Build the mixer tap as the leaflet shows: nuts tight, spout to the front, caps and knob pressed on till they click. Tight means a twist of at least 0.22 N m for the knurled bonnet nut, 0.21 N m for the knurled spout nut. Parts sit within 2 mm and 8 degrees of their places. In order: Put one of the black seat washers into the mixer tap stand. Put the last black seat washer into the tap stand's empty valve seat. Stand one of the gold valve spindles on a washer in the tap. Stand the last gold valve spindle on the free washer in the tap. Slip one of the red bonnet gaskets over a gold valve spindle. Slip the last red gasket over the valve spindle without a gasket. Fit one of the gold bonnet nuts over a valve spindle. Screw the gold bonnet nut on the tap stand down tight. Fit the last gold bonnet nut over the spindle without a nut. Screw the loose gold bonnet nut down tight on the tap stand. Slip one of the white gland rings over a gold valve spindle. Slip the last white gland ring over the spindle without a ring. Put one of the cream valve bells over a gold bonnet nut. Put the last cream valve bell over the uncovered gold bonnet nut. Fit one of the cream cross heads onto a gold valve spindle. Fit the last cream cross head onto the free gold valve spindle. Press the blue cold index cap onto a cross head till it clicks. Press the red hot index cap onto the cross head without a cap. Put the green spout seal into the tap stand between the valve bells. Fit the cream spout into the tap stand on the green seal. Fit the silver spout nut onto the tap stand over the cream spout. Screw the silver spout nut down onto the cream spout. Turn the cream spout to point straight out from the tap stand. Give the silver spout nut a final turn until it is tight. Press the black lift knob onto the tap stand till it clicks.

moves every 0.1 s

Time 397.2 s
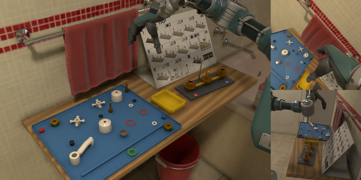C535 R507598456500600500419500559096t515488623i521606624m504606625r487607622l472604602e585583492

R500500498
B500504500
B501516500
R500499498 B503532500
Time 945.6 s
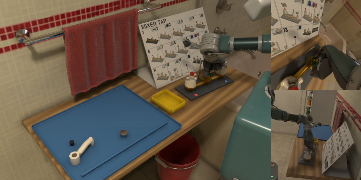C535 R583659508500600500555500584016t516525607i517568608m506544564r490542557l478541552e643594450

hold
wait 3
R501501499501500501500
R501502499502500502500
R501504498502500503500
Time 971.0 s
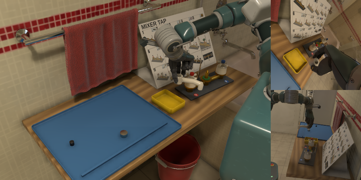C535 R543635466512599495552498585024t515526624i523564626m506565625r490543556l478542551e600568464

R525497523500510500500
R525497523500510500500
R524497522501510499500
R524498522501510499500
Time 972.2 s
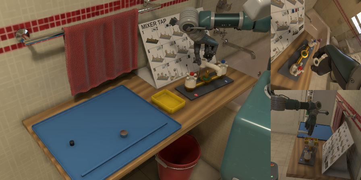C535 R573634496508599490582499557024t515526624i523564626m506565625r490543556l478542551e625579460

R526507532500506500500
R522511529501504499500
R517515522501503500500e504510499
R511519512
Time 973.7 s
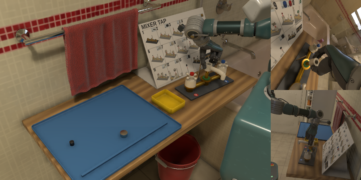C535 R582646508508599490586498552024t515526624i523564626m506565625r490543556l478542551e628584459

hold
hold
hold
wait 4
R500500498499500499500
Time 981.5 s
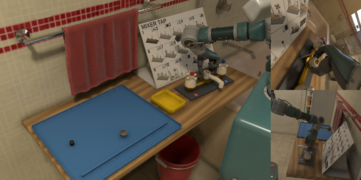C535 R582657509512598484585498552038t515520625i524573626m506573625r490541565l478539559e623586462

hold
R500497498l501500501
R500495498
R500491498
R500488499501499501500
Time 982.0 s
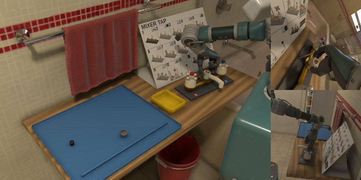C535 R582655508512598484585498552038t515520625i524573626m506573625r490541566l479539560e623585461

R500484499503498502500
R501482498504497503500
R501481497505495504500
R501482497507494506500
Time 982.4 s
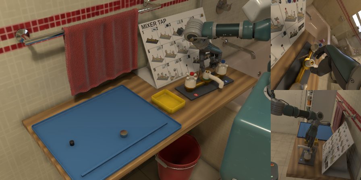C535 R582649509509599489583499556038t515520625i524573626m506573625r490541566l479539560e628586459

R501484497507494506500
R501487497506495505500
R501490498505496504500
R501493498504497503500
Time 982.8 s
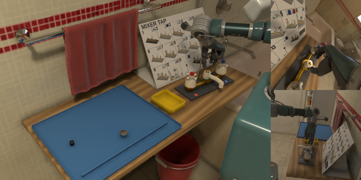C535 R582643508502600498579500562038t515520625i524573626m506573625r490541566l479539560e635589456

R501496498502498502500
hold
hold
hold
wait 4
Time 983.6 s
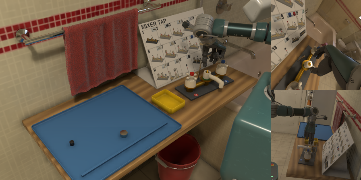C535 R582643508500600500578500563038t515520625i524573626m506573625r490541566l479539560e637590455

R498498496500499500500
R496497493
R493495488500497500500
R489494483500496500500
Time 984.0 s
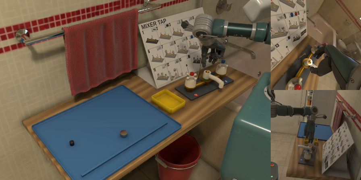C535 R581642506500600500577500564038t515520625i524573626m506573625r490541566l479539560e637590455

R484492478500494500500
R478491475500494500500
R475492473500493500500
R473495472500492500500t500501500i500499500
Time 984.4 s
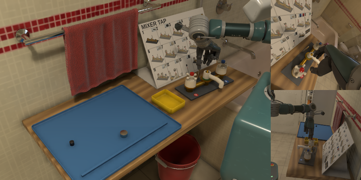C535 R571639496500600500570500572038t515520625i524573626m506573625r490541566l479539560e634588456

R473498470500492500500
R472499469500492500500e483489508
R471500470500492500500e480488509
R470500470499492500500e477487509
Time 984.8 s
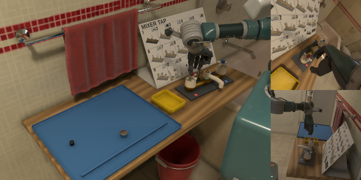C535 R560638484500600501561499579037t515521625i524573626m506573625r490541566l479539560e627584460

R471501470499492500500
R471500471500493500500m500499500
R471502471500493500500
R469503472500493500500
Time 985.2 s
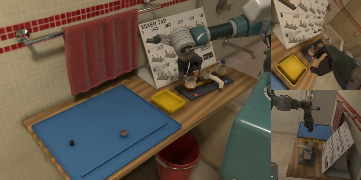C535 R548639472501600501553499585037t515521625i524573626m506573625r490541566l479539560e616579464

R469505472499492501500
R468507472499493501500
R469509472500493500500e461492504
R468510473500494500500e458492503
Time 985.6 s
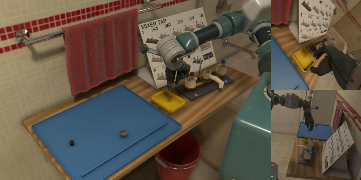C535 R535643462501600501544499590037t515521625i524573626m506572625r490541566l479539560e600576466

R468510473500494500500
R469511473500494501500
R470512473500494500500
R469512473500494500500
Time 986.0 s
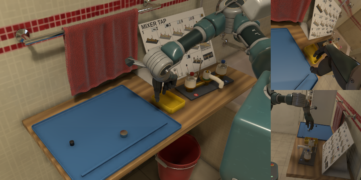C535 R522647451501600501536499593037t515521625i524573626m506572625r490541566l479539560e582575466

R468512473500493500500
R468511472499493501500
R468510472499494501500e462502489
R468509472500494500500
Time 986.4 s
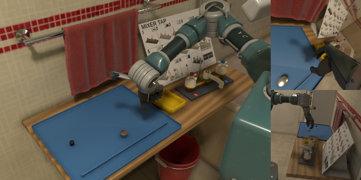C535 R509652440500600500528500596037t515521625i524573626m506572625r490541566l479539560e565577462

R469510473500494500500
R469511473500494500500
R472514474500494501500
R474516476500495501500
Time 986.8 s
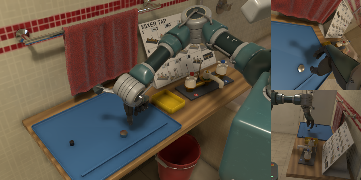C535 R496657430500600500520500598037t515521625i524573626m506572625r490541566l479539560e550579456

R480517481500497501500
R485516485500498500500
R491513490500498500500
R494508493
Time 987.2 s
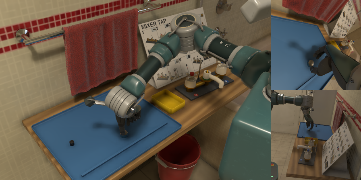C535 R490664425500600500517500599037t515521625i524573626m506572625r490541566l479539560e542584451

R497504496
hold
hold
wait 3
R501499500
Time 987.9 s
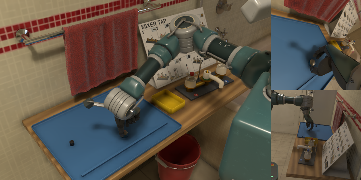C535 R490664424500600500517500599037t515521625i524573626m506572625r490541566l479539560e541585450

hold
hold
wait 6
R500501499
R500503499
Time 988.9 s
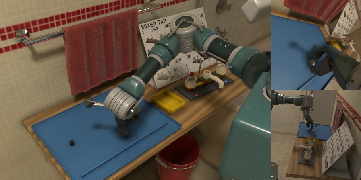C535 R490664425500600500517500599037t515521625i524573626m506572625r490541566l479539560e541585451

R500506499
R500508499
R500509499
R500508499
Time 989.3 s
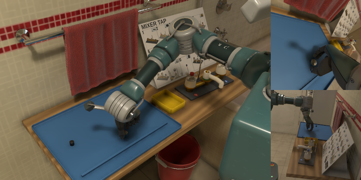C535 R490668425500600500517500599037t515521625i524573626m506572625r490541566l479539560e541586450

R501506499
R501504498
R500502498
hold
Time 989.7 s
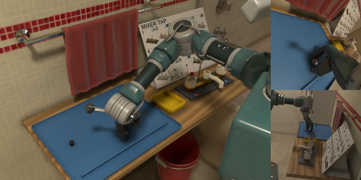C535 R490670425500600500517500599037t515521625i524573626m506572625r490541566l479539560e540588450

R500500499
hold
Rt500504500i500496500m500497500
Rt500506500i500494500m500495500
Ri500494500m500495500
Rt500505500i500493500m500495500
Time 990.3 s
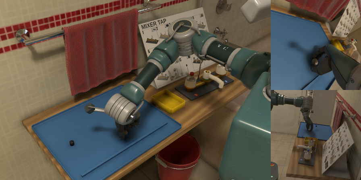C535 R490670425500600500516500599027t515526625i524567626m506568625r490541566l479539560e540588450

Rt500505500i500494500m500495500
Rt500505500i500493500m500495500
Rt500500499i500499499m500494499
Rt500505499i499496499m500498499
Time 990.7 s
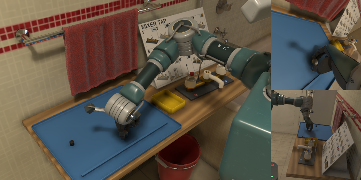C535 R490670425500600500517500599022t515526625i524563626m506564626r490541566l479539560e540588450

Rt501511497i499495498m500498498r500500498l500500498
Rt501516496i499493498m500497498r500500497
Rm500496498l500500497
Rt501513497m500495498r500500497
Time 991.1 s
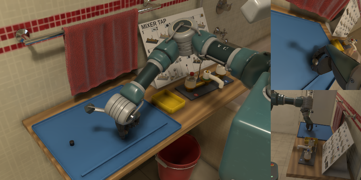C535 R490670425500600500517500599020t515528624i524563626m507564625r490541564l479539557e540588450

Rt502513497m499494498r500500497l501500498
Rl501501498
Rr500500497l501501498
hold
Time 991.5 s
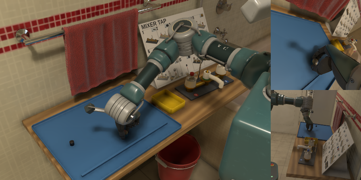C535 R490670425500600500517500599020t515528625i524563626m506564625r490541560l479540554e540588450

Ri498493498r500501497l500500498
hold
R500499499r500501497l500500498
R500496499
R500492500
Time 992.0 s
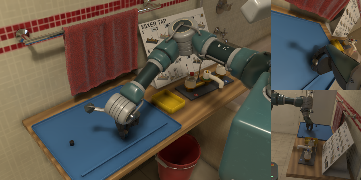C535 R490669425500600500516500599020t515528625i524563626m506564625r490542557l479540552e540587450

R501484501r500501499l500501499
R503478502
R509475508
R516476514500499500500
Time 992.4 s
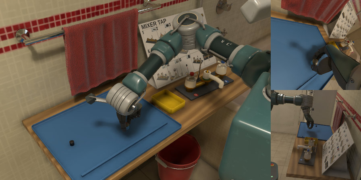C535 R492661427500600500516500599020t515528625i524563626m506564625r490542556l478541551e543583452

R526480521
R532484524500499500500
R535486526501499500500
R536486526501498500500
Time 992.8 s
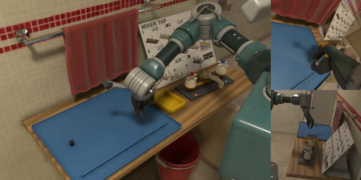C535 R505654438500600500514500599020t515528625i524563626m506564625r490542556l478541551e559578460

R536486526
R536486527500499499500
R535486528500499499500e553492509
R534486528500498500500
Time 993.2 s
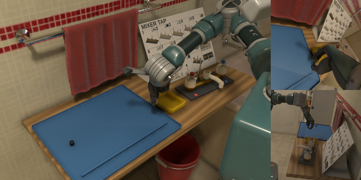C535 R519649449500600500513500599020t515528625i524563626m506564625r490542556l478541551e580575465

R534487527
R535488526
R534488526500499499500
R533487526500498499500
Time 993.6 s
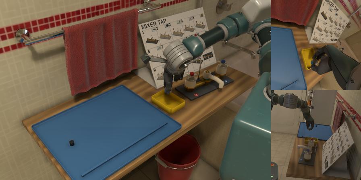C535 R533644461500600499510501599020t515528625i524563626m506564625r490542556l478541551e603576466

R533487527
R534489527501499500500
R534491528501499500500
R533493529501498500500
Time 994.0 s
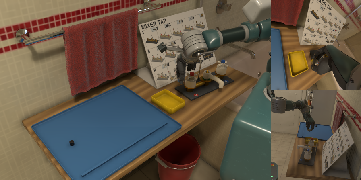C535 R547640472500600500508500600020t515528625i524563626m506564625r490542556l478541551e625583461

R533495530
R533495530500499500500
R534495530500499500500
R534496529501498500500
